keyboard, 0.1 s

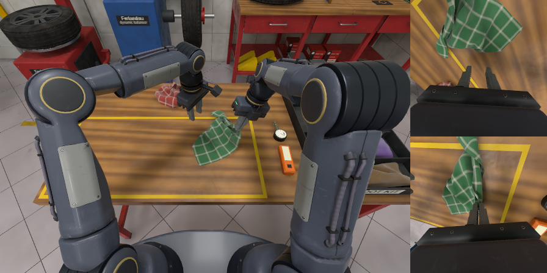R 123 529 456, -27 96 -5, 95 28 17, 3. L -35 502 496, 4 100 5, -58 6 -81, 33. Base. Head 0 52. Camera 617, 0 79 61, 100 0 0

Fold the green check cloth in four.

L> d1 f3 s17 q2
